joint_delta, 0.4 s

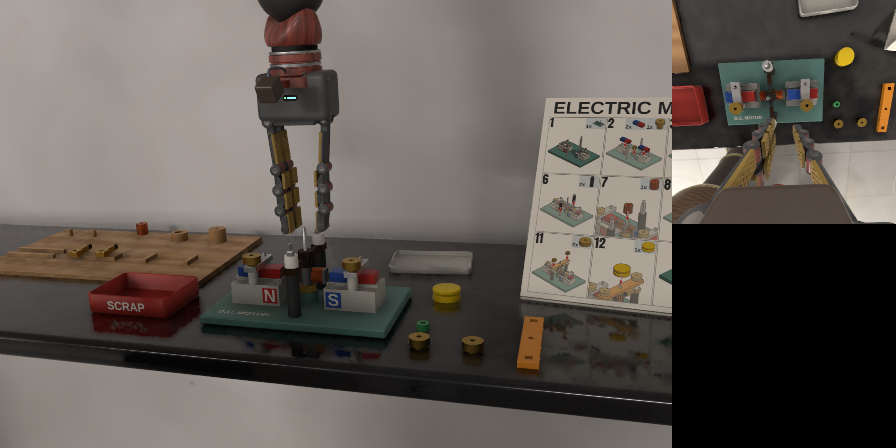R joints 54 23 34 83 0 40 -38, 383 -492 153, 0 -1 -100, -28 -96 1, 29. Torso joints 397. Camera -516 -565 376, 97 4 -26, 3 -100 -5

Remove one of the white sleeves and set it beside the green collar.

R485483508522504491512500
